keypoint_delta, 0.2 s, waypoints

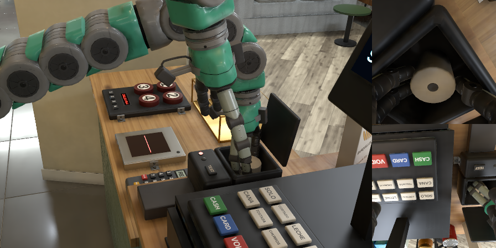R 68 349 600, 23 97 7, -28 0 96, 126, tips 0 -75 145, 12 74 146, -12 74 147. L 143 542 783, 13 99 -6, 43 0 90, 47, tips 0 32 145, 12 -31 147, -12 -32 147. Camera 771, 1 50 87, 100 -2 0

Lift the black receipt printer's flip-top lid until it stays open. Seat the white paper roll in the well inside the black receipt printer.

R500500500500500505501500496t500500500i500501500m500499500 L500503501503500503498499494t500503500i500496500m500498500
